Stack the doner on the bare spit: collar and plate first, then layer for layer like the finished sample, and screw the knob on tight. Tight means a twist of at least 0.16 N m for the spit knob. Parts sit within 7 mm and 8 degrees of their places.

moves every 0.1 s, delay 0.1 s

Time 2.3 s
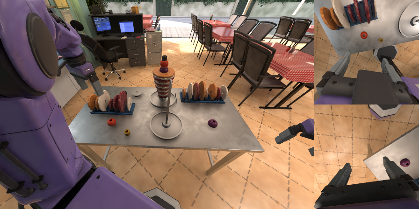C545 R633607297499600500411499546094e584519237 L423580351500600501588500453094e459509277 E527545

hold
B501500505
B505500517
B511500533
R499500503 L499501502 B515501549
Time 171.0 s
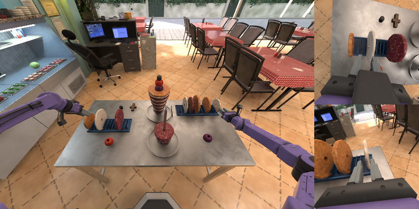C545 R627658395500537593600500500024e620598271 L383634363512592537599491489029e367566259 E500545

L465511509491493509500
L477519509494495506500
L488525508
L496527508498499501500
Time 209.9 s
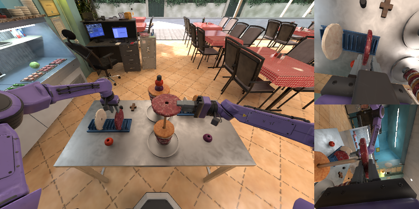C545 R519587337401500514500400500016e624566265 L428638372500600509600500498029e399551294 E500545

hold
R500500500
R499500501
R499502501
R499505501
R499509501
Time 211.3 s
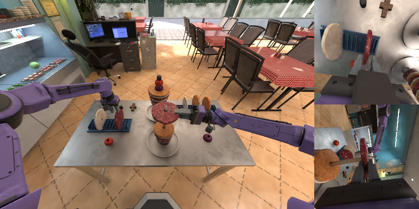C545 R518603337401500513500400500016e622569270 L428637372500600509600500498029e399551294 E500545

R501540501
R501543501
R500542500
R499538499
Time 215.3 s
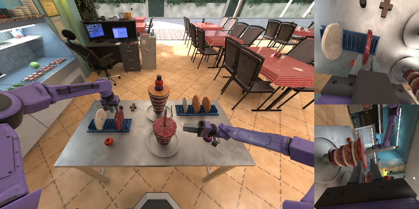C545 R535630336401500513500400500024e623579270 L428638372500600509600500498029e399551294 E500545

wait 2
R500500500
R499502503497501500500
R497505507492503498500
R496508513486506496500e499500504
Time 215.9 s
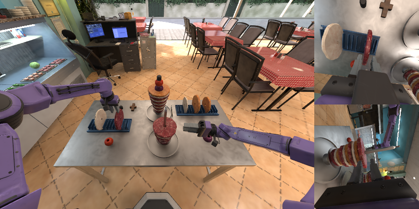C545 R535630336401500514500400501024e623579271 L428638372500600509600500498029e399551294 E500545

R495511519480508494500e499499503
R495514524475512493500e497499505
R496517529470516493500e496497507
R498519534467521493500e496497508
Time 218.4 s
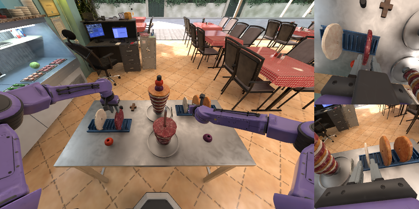C545 R559638386500553585600500500024e612573286 L428638372500600509600500498029e398552294 E500545

R500507504
R500516509
R499523514
R499529517
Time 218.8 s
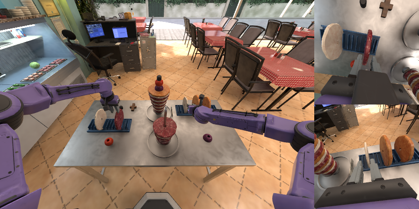C545 R559640388500553585600500500024e611574288 L428638372500600509600500498029e398552294 E500545

R500528517
R500521512
R500513506
hold
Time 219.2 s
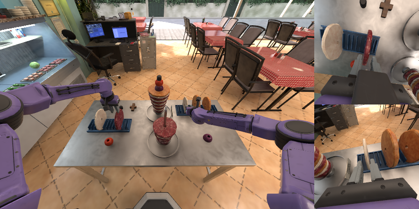C545 R559651394500553585600500500024e606580292 L428638372500600509600500498029e398552294 E500545

hold
hold
hold
R500501501
R500502503501500500503
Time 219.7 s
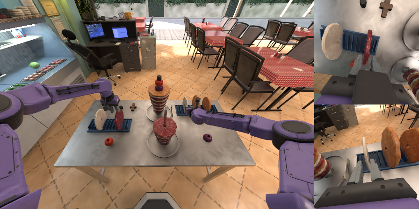C545 R559652394500553585600500500024e605580293 L428638372500600509600500498029e398552294 E500545

R500504506
R500505508500500500495
R501507510
R500508511
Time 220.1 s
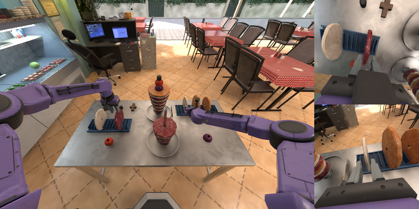C545 R559653396500552585600500500027e604582294 L428638372500600509600500498029e398552294 E500545

R500508513
R500507513
R500506510
R500503506
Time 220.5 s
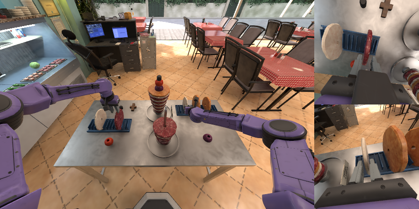C545 R559656401500553585600500500022e601584296 L428638372500600509600500498029e398552294 E500545

R500501503
hold
hold
R500500500500500500493
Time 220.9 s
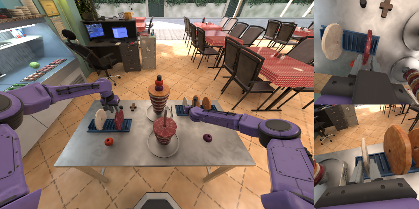C545 R559657403500553585600500500022e599585297 L428638372500600509600500498029e398552294 E500545

hold
R500500500500500500494
hold
R501500499500500500497
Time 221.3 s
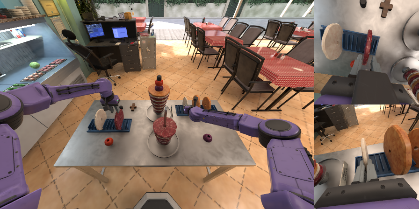C545 R559657403500553585600500500010e599585297 L428638372500600509600500498029e398552294 E500545

hold
hold
R500500500
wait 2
R500496500
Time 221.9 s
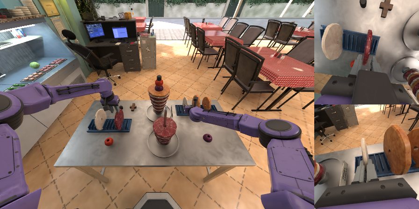C545 R559657403500553585600500500010e599585297 L428638372500600509600500498029e398552294 E500545

R500490499
R499479497
R499469494501499499500
R498460489502497499500
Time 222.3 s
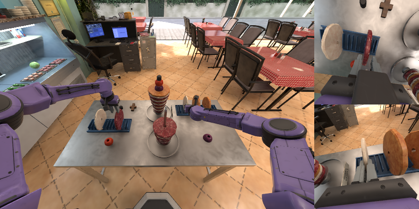C545 R559653402500553585600500500010e600582296 L428638372500600509600500498029e398552294 E500545

R499455483502496499500
R499452476503494499500
R499452471503492498500
R498453468504489497500
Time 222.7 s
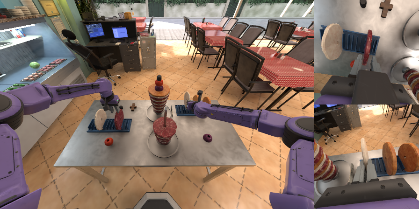C545 R558636395496551586600498506010e607574290 L428638372500600509600500498029e398552294 E500545

R497455468506487497500
R496462472507485496500
R495470477509484495500
R494476482510483495500
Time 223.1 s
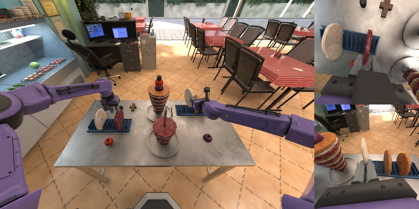C545 R557621384483545588597492522010e617568278 L428638372500600509600500498029e398552294 E500545

R493478485510482495500
R493479486510481494500
R493479485510481494500
R493480484511482494500
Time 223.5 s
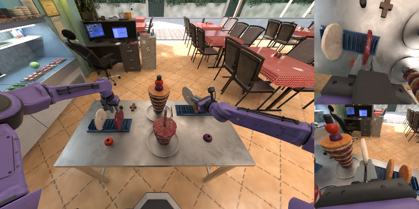C545 R554613378466536587589481543010e623569269 L428638372500600509600500498029e398552294 E500545

R493480484511482494500
R493480485511482494500
R493480485510481494500
R494481485510482494500
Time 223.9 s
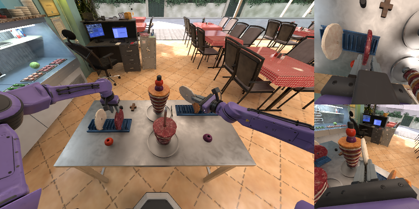C545 R552606372448528581575468559010e626569262 L428638372500600509600500498029e398552294 E500545

R494480485510482494500
R495481484510482495500
R495481484511483495500
R496484484513484495500
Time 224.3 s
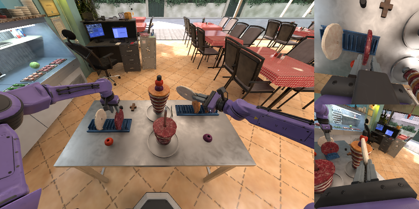C545 R549598367432523570556455569010e627565258 L428638372500600509600500498029e398552294 E500545

R496486484515485494500
R496489485516487495500
R496489486517488496500
R495490487518489496500
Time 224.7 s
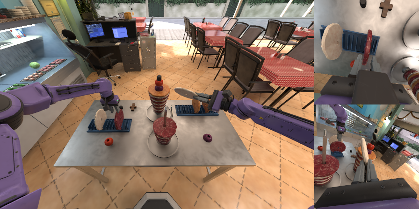C545 R547594361422516560539438568010e628567255 L428638372500600509600500498029e398552294 E500545

R495490486519489496500
R495491486518489496500
R495491485518489496500
R495491486518489496500
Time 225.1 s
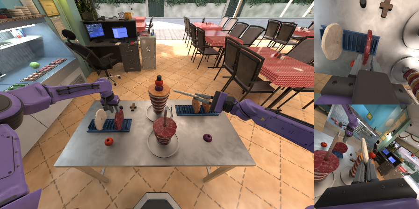C545 R546590356414508551526421556010e629572253 L428638372500600509600500498029e398552294 E500545

R495491485518489496500
R496492485518489496500
R496492485518489496500
R496492485518488496500
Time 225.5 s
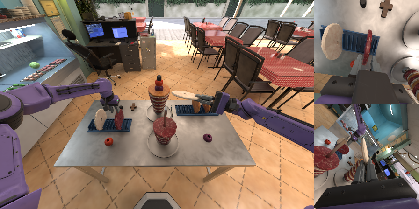C545 R544587350408502539514409539010e629573253 L428638372500600509600500498029e398552294 E500545

R495491486518488496500
R495492486518489496500
R493494486517490497500
R488496486515490497500
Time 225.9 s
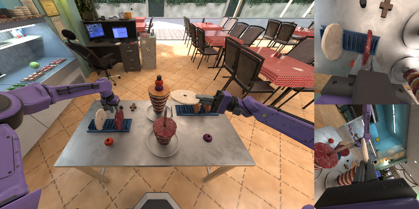C545 R542584345403500525504402518010e629572254 L428638372500600509600500498029e398552294 E500545

R482499487513491498500
R473502489509494498500
R466506490506496500500
R463508491503498500500
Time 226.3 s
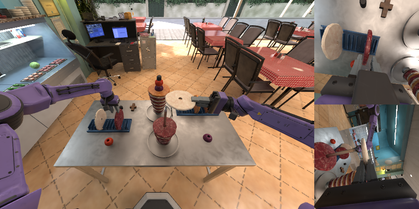C545 R534584340401500515500400503010e627570258 L428638372500600509600500498029e398552294 E500545

R464508491502499501500
R471507493
R480505495
R491503498500500500500
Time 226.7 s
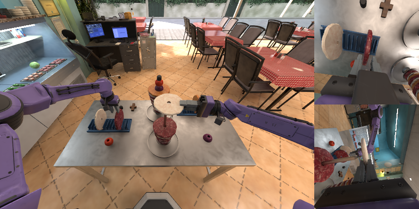C545 R522587337401499514501400500010e625569263 L428638372500600509600500498029e398552294 E500545

R497501499
hold
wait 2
R499501500
R498503499
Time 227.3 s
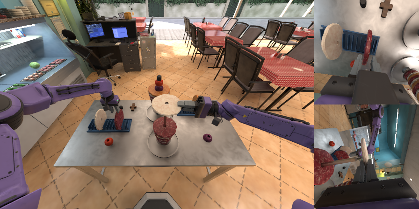C545 R520588337401500514500400500010e625568265 L428638372500600509600500498029e398552294 E500545

R498506499
R499510500
R500515500
R500519500
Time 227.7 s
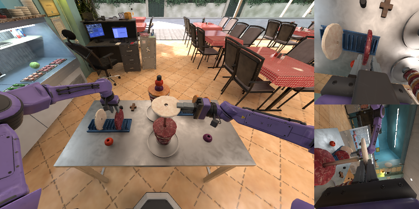C545 R520591337401500514500400500010e625569266 L428638372500600509600500498029e398552294 E500545

R500521500
R500524500
R500526499
R500530499
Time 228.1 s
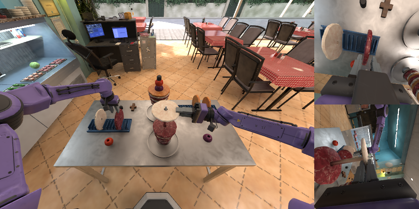C545 R520599337401500514500400500010e624571268 L428638372500600509600500498029e398552294 E500545

R499534500
R500540501
R500542501
R500543501
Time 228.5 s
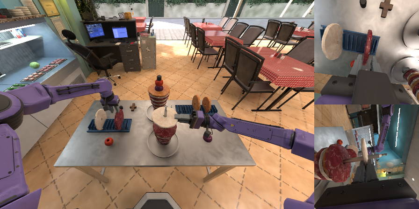C545 R520610337401499513501400500010e622575271 L428638372500600509600500498029e398552294 E500545

R500539500
R500531500
R499521500
R499512500
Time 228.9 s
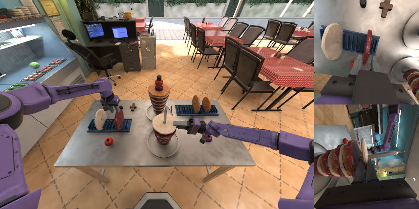C545 R520626337401499513501400500010e620580276 L428638372500600509600500498029e398552294 E500545

R499506499
hold
hold
hold
R500498500500500500514
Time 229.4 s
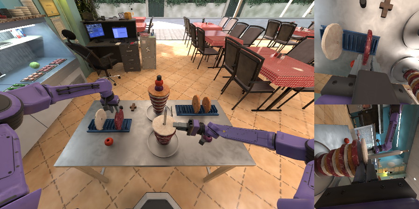C545 R520629337401500514500400500010e619581277 L428638372500600509600500498029e398552294 E500545

R500496500500500500508
hold
hold
R502500500
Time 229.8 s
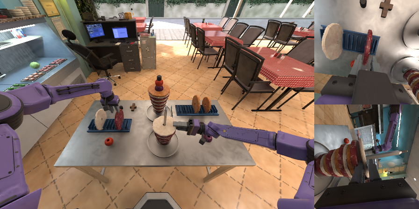C545 R520628337401500514500400500018e619581277 L428638372500600509600500498029e398552294 E500545

R504499499
R509499498
R513499498
R518499498
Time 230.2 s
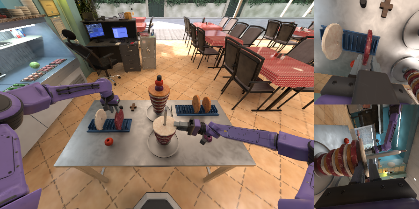C545 R521628337401500513500400500018e620581276 L428638372500600509600500498029e398552294 E500545

R521499498
R525498497
R526498496
R521498497
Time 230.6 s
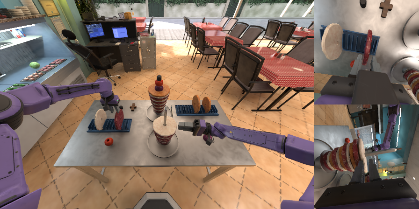C545 R528627336401500514500400500018e623580272 L428638372500600509600500498029e398552294 E500545

R514499498
hold
R502499500
hold
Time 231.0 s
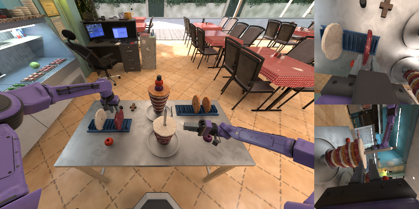C545 R535627335401500514500400500018e624580268 L428638372500600509600500498029e398552294 E500545

hold
R500500500
R501503503497501499500
R503507508491503497500e500502499 Le500500500
R506512514484507495500e501502498
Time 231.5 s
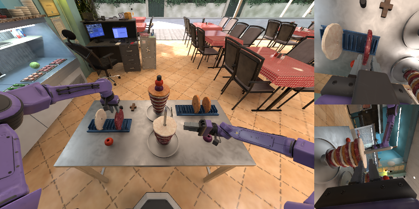C545 R535627336401501514500400503018e624580268 L428638372500600509600500498029e398552294 E500545

R509516519478511494500e501501497
R514520525472515494500e501500498
R519524530468519494500e501499498
R526527536464525494500e502499498
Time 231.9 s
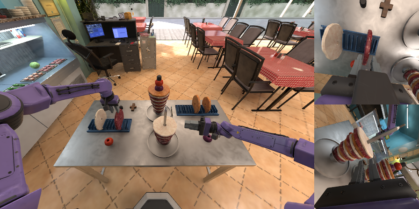C545 R539633344405514526495406533018e625580267 L428637372500600509600500498029e398551294 E500545

R533527540462531496500e502498497
R540525542462536499500e502499496 Le499500500
R548522543464541503500e502499496
R554518543468546507500e502499496
